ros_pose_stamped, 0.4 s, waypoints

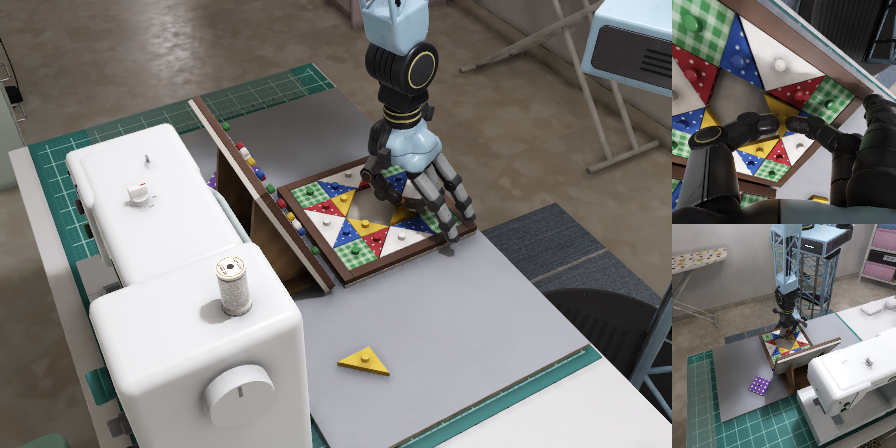R 411 212 50, -7 0 -100, -100 1 7, 6, tips 0 -17 158, 30 108 169, 0 12 160, -30 108 169. Camera 7 1019 863, 41 -60 -69, -84 -55 -2
pose: {position: {x: 0.4109, y: 0.2122, z: 0.0500}, orientation: {x: 0.702, y: -0.711, z: -0.027, w: 0.026}}
gripper: {position: 0.0058}
thumb: {thumb_x: 0.0000, thumb_y: -0.0175, thumb_z: 0.1575}
index: {index_x: 0.0303, index_y: 0.1078, index_z: 0.1693}
middle: {middle_x: 0.0000, middle_y: 0.0116, middle_z: 0.1600}
ring: {ring_x: -0.0303, ring_y: 0.1078, ring_z: 0.1688}

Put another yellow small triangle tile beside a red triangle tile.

pose: {position: {x: 0.4089, y: 0.2107, z: 0.0448}, orientation: {x: 0.702, y: -0.711, z: -0.027, w: 0.025}}
gripper: {position: 0.0000}
thumb: {thumb_x: 0.0000, thumb_y: -0.0161, thumb_z: 0.1573}
index: {index_x: 0.0303, index_y: 0.1074, index_z: 0.1696}
middle: {middle_x: 0.0000, middle_y: 0.0093, middle_z: 0.1587}
ring: {ring_x: -0.0303, ring_y: 0.1075, ring_z: 0.1690}
